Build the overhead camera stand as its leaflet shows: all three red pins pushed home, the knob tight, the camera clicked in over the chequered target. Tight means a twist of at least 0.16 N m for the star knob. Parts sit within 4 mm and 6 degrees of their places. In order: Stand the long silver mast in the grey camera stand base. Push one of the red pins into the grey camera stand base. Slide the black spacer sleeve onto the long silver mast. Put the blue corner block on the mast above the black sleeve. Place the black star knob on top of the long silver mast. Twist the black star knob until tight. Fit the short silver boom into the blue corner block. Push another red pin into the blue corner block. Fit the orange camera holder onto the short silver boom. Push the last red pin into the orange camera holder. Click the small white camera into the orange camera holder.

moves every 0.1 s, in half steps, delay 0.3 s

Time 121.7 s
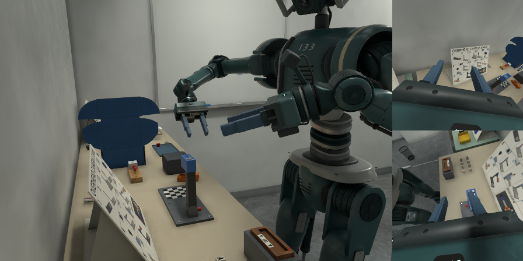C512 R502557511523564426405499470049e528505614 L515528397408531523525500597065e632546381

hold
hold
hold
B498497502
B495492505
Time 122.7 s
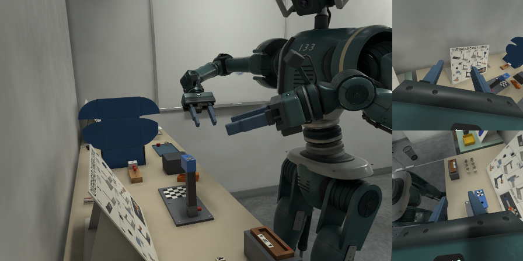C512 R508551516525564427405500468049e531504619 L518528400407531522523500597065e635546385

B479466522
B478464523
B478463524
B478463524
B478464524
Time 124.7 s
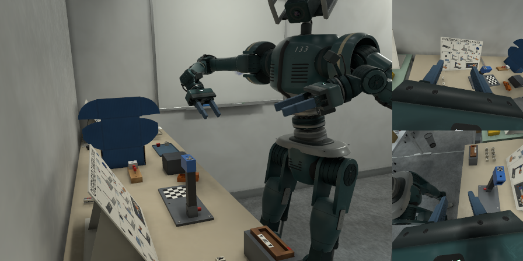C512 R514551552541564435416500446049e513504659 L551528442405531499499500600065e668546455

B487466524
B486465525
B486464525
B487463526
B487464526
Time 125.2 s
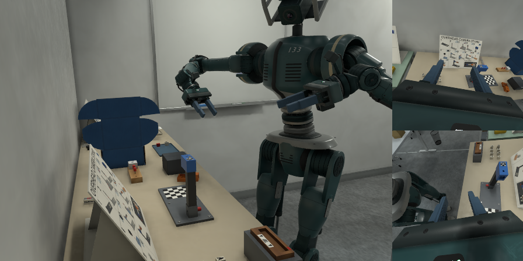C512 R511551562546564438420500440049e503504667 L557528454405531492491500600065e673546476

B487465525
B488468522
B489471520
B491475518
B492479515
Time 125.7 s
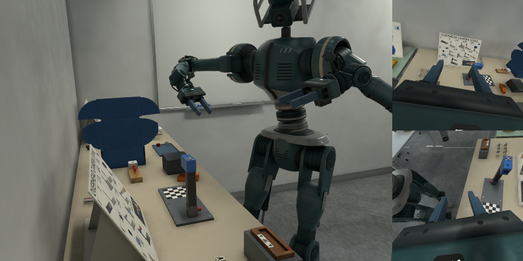C512 R507551573552564443426500433049e488504677 L562528470406531483482500598065e676546502

B494485511
B496491507
B498496503
B498497502
B495493505
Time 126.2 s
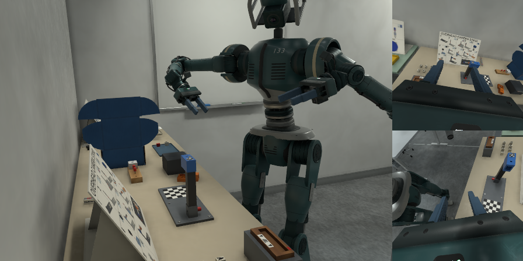C512 R504551579555563446430500429049e479504682 L565528480408531477476501597065e677546520

B491486511
B486479515
B483474519
B480471522
B479468525
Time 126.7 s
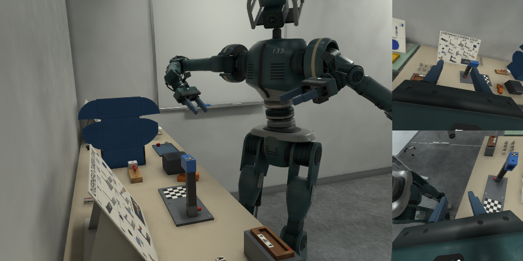C512 R504551582556564447432500427049e476504684 L567528484408531475474500597065e677546526

B477465526
B476464527
B476464528
B477464527
B478466525
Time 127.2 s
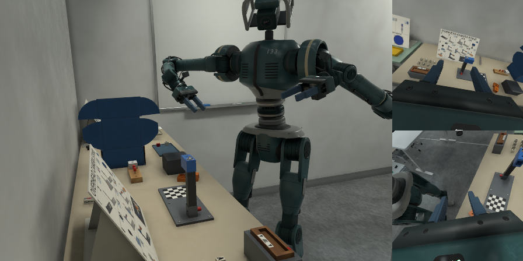C512 R502551594561564452438500421049e466504693 L574528502411531467466500594065e680546552

B480470523
B483474520
B486478517
B489484513
B493490508
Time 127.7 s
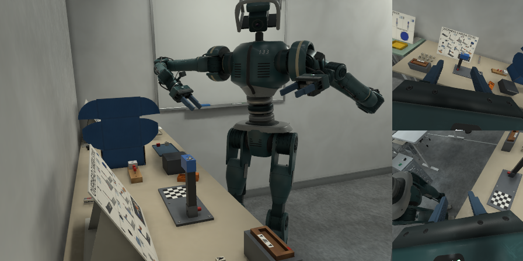C512 R499551606565563458446500416049e453504702 L579528522414531459457501590065e680546583

B496495503
B496496504
B491492509
B483484515
B475477521
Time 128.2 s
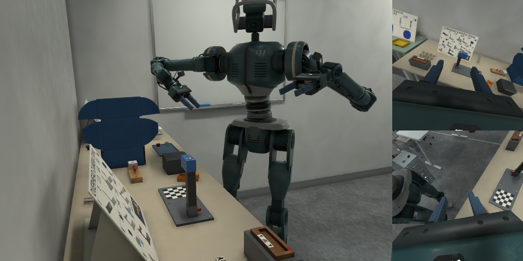C512 R498551611566564460449500414049e447504705 L580528529416531456454500589065e679546595

B469472526
B465468531
B463465533
B463464534
B463465533
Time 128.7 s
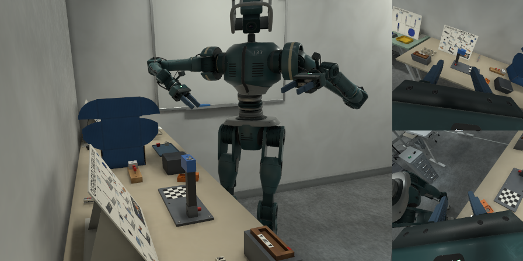C512 R498551621569564466455500410049e442504710 L587528545419531450448500585065e680546615

B465467531
B469471528
B474476524
B480482518
B487488511
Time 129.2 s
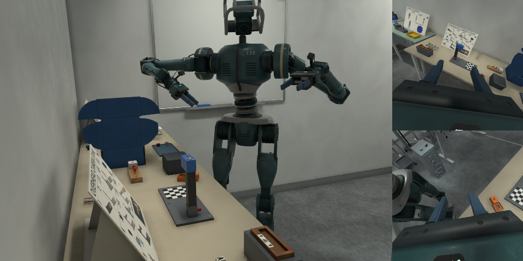C512 R497551638573564474467500406049e430504719 L594528573426531440438500578065e678546654

B494494505
B494496505
B487491511
B477483519
B467476526
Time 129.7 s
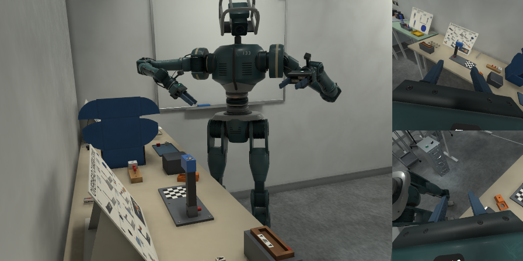C512 R496551644574563478471500404049e424504723 L596528585429531437434501575065e675546673

B459470532
B455467535
B453465538
B454465537
B456467535
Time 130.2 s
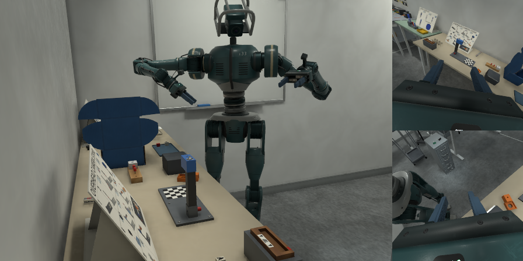C512 R495551657576564485480500402049e418504728 L601528606435531431427500569065e672546697

B462471531
B469477526
B477483519
B487491510
hold
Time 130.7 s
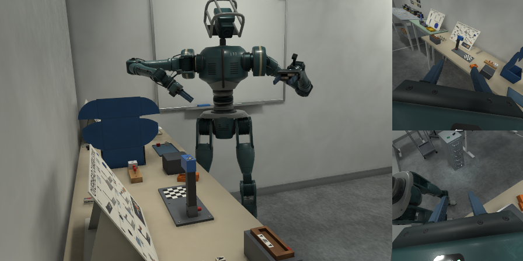C512 R492550676577563494493500400049e406504737 L603527640444531423419501559065e662546740

hold
hold
hold
hold
hold
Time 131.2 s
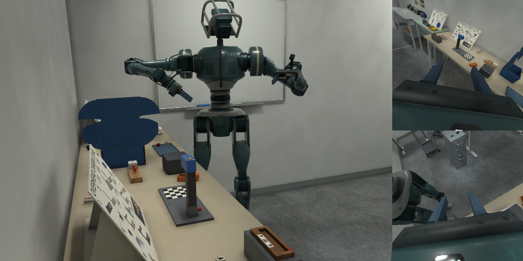C512 R492551679577564496495500400049e403504739 L603528646446531422418500557065e659546751

hold
R500502500 L500502500
R500508500e500508500 L500508500e500508500
R500520500e500520500 L500520500e500520500
R500530500e500532500 L500530500e500532500
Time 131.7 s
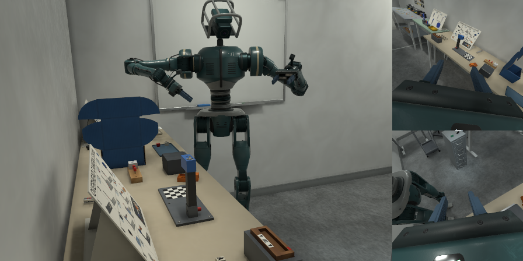C512 R491551679577564496495500400049e403504739 L603528646446531422418500557065e659546751

R500540500e500538500 L500538500e500538500
R500548500e500542500 L500548500e499544503
R500552500e499544498 L500554500e497548503
R500550500e500546500 L500550500e497548503
R500544500e500544500 L500544500e498544501
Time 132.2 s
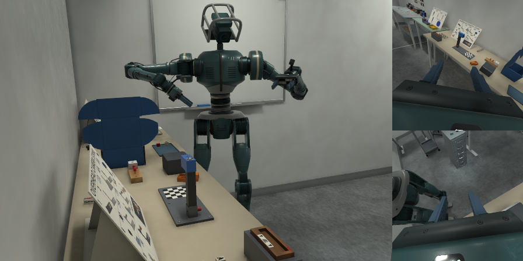C512 R491559679577564496495500400049e403510739 L603535646446531422418500557065e658552751

R500538500e500540500 L500538500e502540499
R500542500e500542500 L500542500e500542500
R500542500e500542500 L500540500e500542500
R500538500e500540500 L500538500e502540499
R500542500e500542500 L500542500e500542500
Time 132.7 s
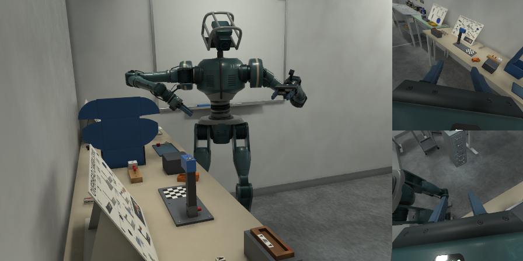C512 R491571679577564496495500400049e403522739 L603548646446531422418500557065e658564752

R500542500e500542500 L500542500e500542500
R500542500e500542500 L500542500e500542500
R500542500e500542500 L500542500e500542500
R500542500e500542500 L500542500e500542500
R500538500e500542500 L500540500e502540499
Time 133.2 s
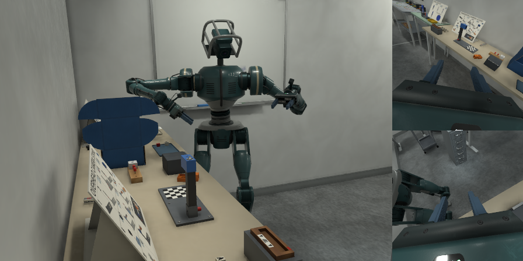C512 R491582679577564496495500400049e403534739 L603559646446531422418500557065e658576752

R500542500e500544500 L500542500e500542500
R500542500e500542500 L500542500e500542500
R500540500e500540500 L500540500e500540500
R500540500e500540500 L500540500e502540499
R500536500e501542502 L500536500e503540497
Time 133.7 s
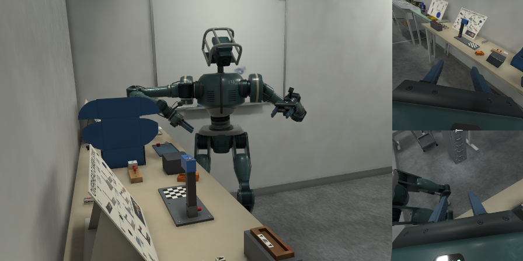C512 R491594679577564496495500400049e403545739 L603571646446531422418500557065e658587752

R500526500e499538503 L500526500e504534494
R500516500e501524502 L500514500e502520495
L500506500
hold
hold
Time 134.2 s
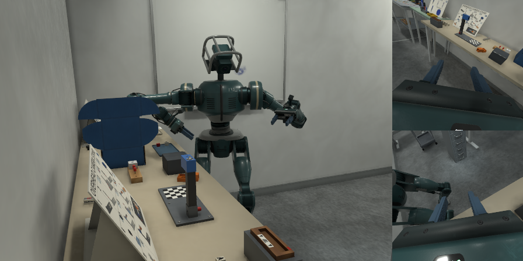C512 R491603679577564496495500400049e403556739 L603580646446531421418500557065e659597751

hold
hold
R479484506504502505519
R453466511507506508500
R430448512509510514500
R414438516512512517500
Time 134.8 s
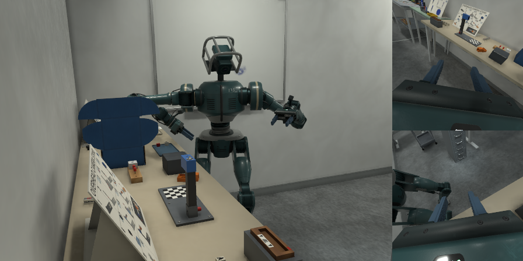C512 R491603679577564497495500400050e403557739 L603580646446531422418500557065e659598751

R406432517513512519500
R400434519513514519500
R393448521515514518500
R385466522516514520500
R378482522514514521500
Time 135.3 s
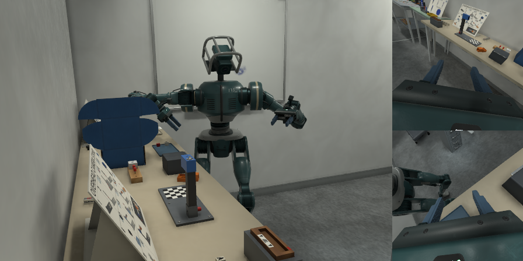C512 R470587684567574496485508402068e402555752 L603580646446531422418500557065e659598751

R377492523511516519500e503508531
R375500524511516519500e504508528
R375502524511516519500e504506518
R375504524511516519500e504502511
R373504524510516522500e501502508
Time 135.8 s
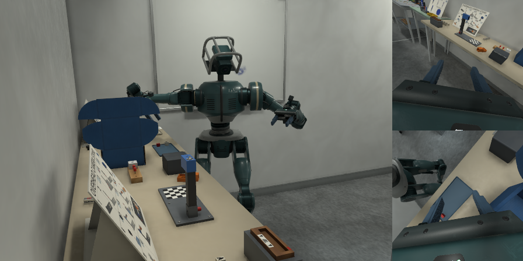C512 R438580690553585497469516406068e402556762 L603580646446531422418500557065e659598751

R373504524510516522500e501500502
R373504524507516521500e501500496
R375504524507516521500e498492494
R375504524507518521500e499480492 Le501496502
R375506524507518521500e499480485
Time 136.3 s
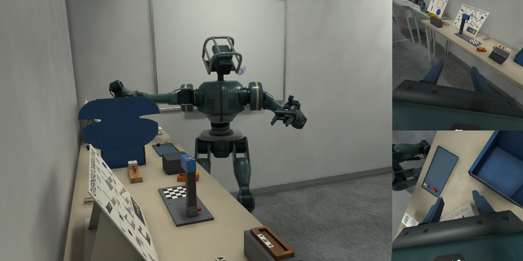C512 R405581697537593498452517414068e403557765 L603580646446531422418500557065e659598751

R373512524506518521500e498490477
R374524522506518521500e499496475
R378536522506518521500
R380546522504516522500
R384552520504516522500
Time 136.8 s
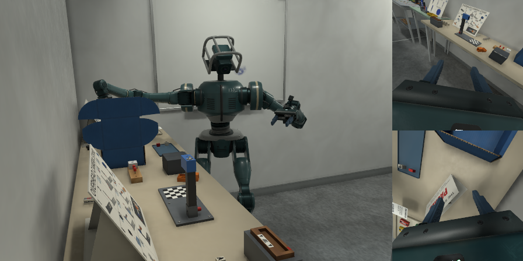C512 R372582704521598498436512424068e402554762 L603580646446531422418500557065e659598751

R397554520503516520500
R412552517502514518500
R441544513
R470538506
R488526502
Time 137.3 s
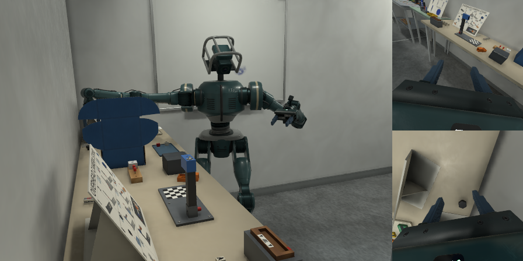C512 R343595710504600500424503435068e402554752 L603580646446531422418500557065e659598751

R494514502
R496506499
hold
hold
hold
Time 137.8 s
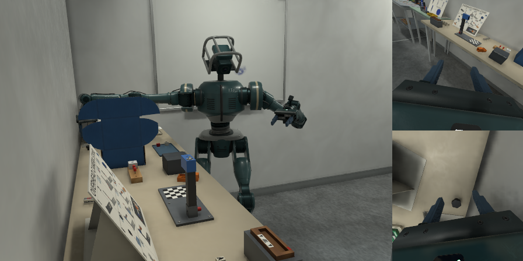C512 R337602711501600500422501437068e402555747 L603580646446531422418500557065e659598751

R494512519501502502500
R488524538501504502500
R484530550500506500500
R484530550500506500500
R484532550
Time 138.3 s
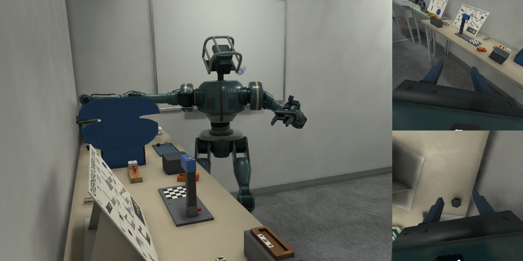C512 R336604714500600500422500438068e402555748 L603580646446531422418500557065e659598751

R483534547501504502500
R487540534
R493544522500502500500
R497546510
R501546502
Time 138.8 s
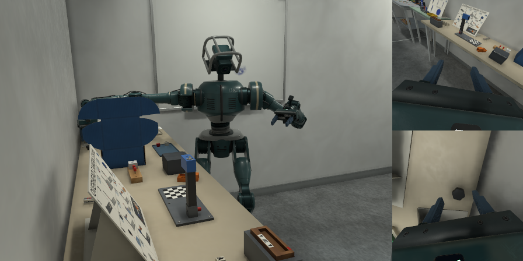C512 R331613727499600501419499441068e402555754 L603580646446531422418500557065e659598751

R502542499
R500536500
R500522500
hold
hold
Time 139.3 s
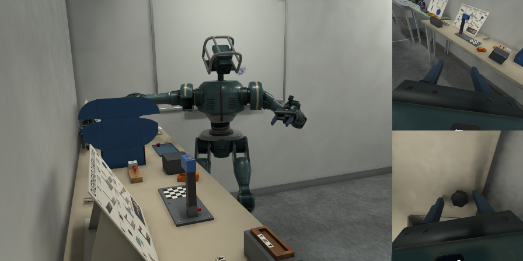C512 R331625728499600501419499441068e402557752 L603580646446531422418500557065e659598751

R500498500500500500460
R500500500500500500460
R500500500500500500460
hold
hold
